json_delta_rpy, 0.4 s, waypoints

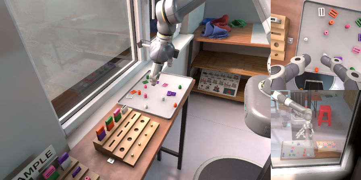R 517 63 152, 21 -1 -98, 7 -100 2, 20, tips 0 -23 176, 30 125 157, 0 21 178, -30 125 157. Camera 271 692 552, 40 -72 -56, -90 -44 -8

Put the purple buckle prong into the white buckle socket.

{"arm": {"position": {"x": -19.7, "y": -87.2, "z": -47.3}, "rotation": {"roll": -1.1, "pitch": 26.4, "yaw": 2.1}, "thumb": {"thumb_x": 0.0, "thumb_y": 0.6, "thumb_z": 0.1}, "index": {"index_x": 0.0, "index_y": -0.9, "index_z": 0.4}, "middle": {"middle_x": 0.0, "middle_y": 0.4, "middle_z": 0.0}, "ring": {"ring_x": 0.0, "ring_y": 0.0, "ring_z": 0.1}}}
